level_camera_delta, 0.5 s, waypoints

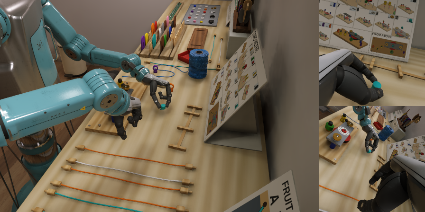R -89 491 562, 0 100 0, 47 0 89, 25, tips 15 19 124, 15 75 125, 7 43 74. L 9 606 836, 14 62 -77, -98 0 -18, 6, tips 15 -31 124, 16 -60 125, 7 -44 68. Base. Camera 643, -1 59 81, 100 1 0

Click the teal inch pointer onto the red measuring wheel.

R500500500500500500499t500500500i500499500m500500500 L500513500500500500494t501496499i500503499m500500500 B500500500
